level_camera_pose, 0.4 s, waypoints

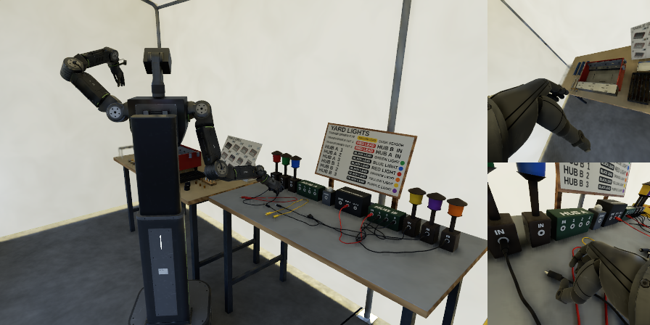R 194 716 1831, 14 86 48, 96 0 -28, 15, tips 14 20 90, 14 59 91, 5 37 62, -8 34 55, -18 33 50. L -753 105 2053, 0 100 0, 6 0 -100, 81, tips 13 10 103, 18 -89 104, 3 -90 105, -11 -90 102, -24 -88 86. Base. Camera 1570, 0 28 96, 100 0 0
R549679708514586548596500472015t500500500i500500500m500500500r500500500l500500500 L312526763500600500506500400081t500500500i500500500m500500500r500500500l500500500 B500500500

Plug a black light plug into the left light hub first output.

R551685712512587549597500476015t499499501i501500500
